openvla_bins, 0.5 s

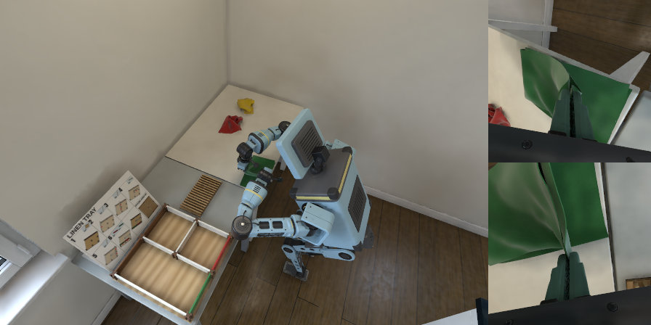R 7 46 1645, 2 55 84, -42 76 -49, 3. L 130 93 1613, 10 8 99, -40 92 -3, 3. Base. Camera 2191, 4 -64 -77

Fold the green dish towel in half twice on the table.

119 158 142 139 133 125 0 119 160 142 126 132 127 0 128 128 128
